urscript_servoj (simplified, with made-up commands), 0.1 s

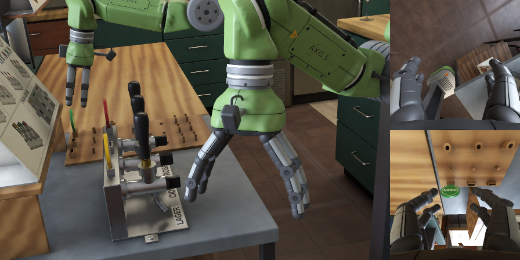R joints 15 41 11 53 147 111 39, 691 -345 125, 23 -1 -97, 0 100 -1, 64, tips 19 -40 147, 18 40 146, -18 39 146, -18 -40 146. L joints 21 -24 63 86 107 155 -124, 422 359 169, 11 16 -98, 84 -54 0, 126, tips 18 74 147, 18 -74 147, -18 -74 147, -18 74 147. Torso joints 807. Base. Camera 565 905 501, -13 -92 -38, -98 17 -7
right: servoj([0.2571, 0.7155, 0.1846, 0.9219, 2.5594, 1.9399, 0.6880])
right: rq_move(126)
right: set_thumb([0.019, -0.040, 0.147])
right: set_index([0.018, 0.040, 0.146])
right: set_middle([-0.018, 0.039, 0.146])
right: set_ring([-0.018, -0.040, 0.146])
left: servoj([0.3703, -0.4230, 1.0953, 1.5089, 1.8644, 2.7047, -2.1586])
left: rq_move(0)
left: set_thumb([0.018, 0.074, 0.147])
left: set_index([0.018, -0.074, 0.147])
left: set_middle([-0.018, -0.074, 0.147])
left: set_ring([-0.018, 0.074, 0.147])
set_torso([0.807])
set_base([0.000, 0.000, 0.0000])

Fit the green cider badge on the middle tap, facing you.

right: servoj([0.2873, 0.7629, 0.1151, 0.8546, 2.6402, 1.8080, 0.7193])
right: set_middle([-0.018, 0.040, 0.146])
left: servoj([0.3711, -0.4230, 1.0956, 1.5082, 1.8642, 2.7046, -2.1593])
set_base([0.000, 0.000, 0.0001])
